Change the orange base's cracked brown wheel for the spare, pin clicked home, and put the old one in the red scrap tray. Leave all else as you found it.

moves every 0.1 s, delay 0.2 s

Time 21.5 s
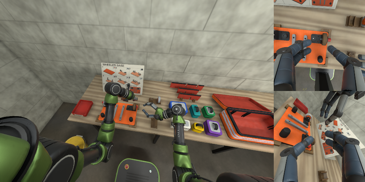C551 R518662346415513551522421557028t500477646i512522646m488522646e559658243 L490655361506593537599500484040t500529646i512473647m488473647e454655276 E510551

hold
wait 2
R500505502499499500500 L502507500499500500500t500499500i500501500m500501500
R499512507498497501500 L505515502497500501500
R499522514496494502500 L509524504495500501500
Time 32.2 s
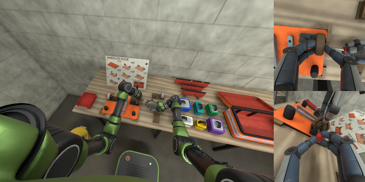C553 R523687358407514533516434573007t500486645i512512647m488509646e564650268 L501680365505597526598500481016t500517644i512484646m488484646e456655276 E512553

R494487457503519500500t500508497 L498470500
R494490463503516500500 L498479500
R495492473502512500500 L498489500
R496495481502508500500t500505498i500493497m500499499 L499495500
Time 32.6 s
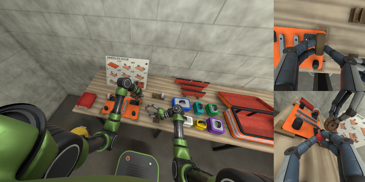C553 R521682344415514551529432567006t500486645i512512646m488508646e559657241 L500669365505596526598500481016t500517644i512484646m488484646e458654281 E512553

R498497490
L500499499
R500499498500501501500t500505499
hold
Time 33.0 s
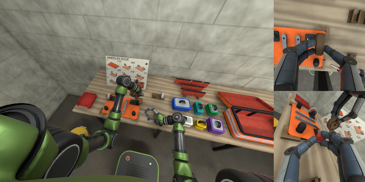C553 R520680336422513561537430561007t500486645i512512646m488509646e557658228 L500666366505597526598500481016t500517644i512484646m488484646e458653282 E512553

hold
L491497499501499500500
L480494499502498500500
L464490500503496500500
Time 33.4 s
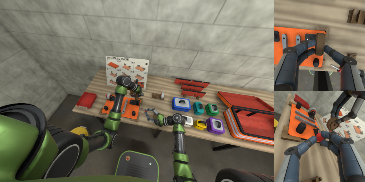C553 R520680336422512562538430561007t500486645i512512646m488509646e557658227 L500666366505597526598500481016t500517644i512484646m488484646e458653282 E512553

L451488500505495500500
L437490500506493501500
L427493501507492501500
L421496501508491502500
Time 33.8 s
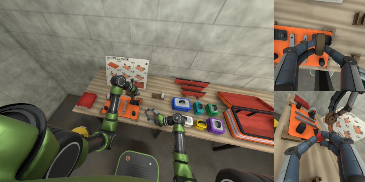C553 R520680336422512562538430561007t500486645i512512646m488509646e557658227 L490663366504596529599500484016t500517644i512484646m488484646e455654280 E512553

L420499501508490502500
L419500501509490502500
L419500502509490502500
L419501501509490502500
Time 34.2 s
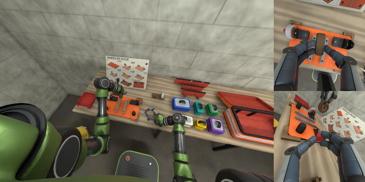C553 R520680336422512562538430561007t500486645i512512646m488509646e557658227 L463662367500593538600502495016t500517644i512484646m488484646e449656274 E512553

L419502501509490502500t500482493i500516493m500516493
L419502501509490502500
L420503501508490502500
L424507501508490502500
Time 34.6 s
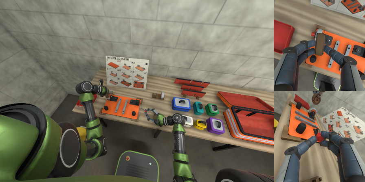C553 R520680336422512562538430561007t500486645i512512646m488509646e557658227 L435662367494588547600503507016t500517644i512484646m488484646e444656270 E512553

L429513502507491502500
L436519501507492502500
L443523501506494501500
L452525500505495501500
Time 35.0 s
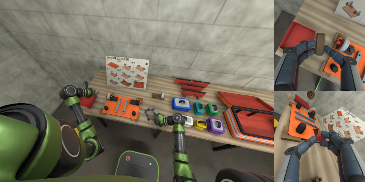C553 R521680336422512562538430561007t500486645i512512646m488509646e557658227 L408665368487583554598504519016t500518644i512484646m488484646e440656270 E512553

L460524501503495501500
L471520500502496501500
L480515500502497501500
L490508499
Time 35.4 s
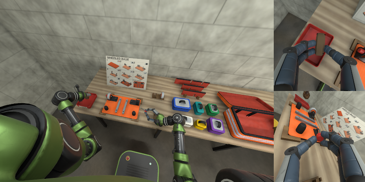C553 R521680336422512562538430561007t500486645i512512646m488509646e557658227 L389673368483580558597503525016t500518644i512484646m488484646e436655270 E512553

hold
Rm500499500
hold
hold
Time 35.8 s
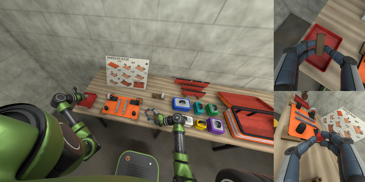C553 R521680336422513562538430561007t500486645i512512646m488509646e557658227 L384677369481578559596503528016t500518644i512484646m488484646e435655270 E512553

hold
hold
L501498499
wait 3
L502505498
L502512498
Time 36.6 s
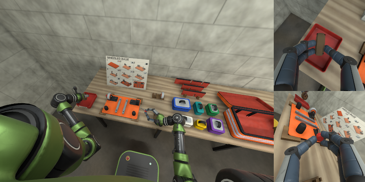C553 R521680336422512562538430561007t500486645i512512646m488509646e557658227 L384677369480578559596503528016t500518644i512484646m488484646e435655270 E512553

L503519497
L503521497
L503518497
L502514498
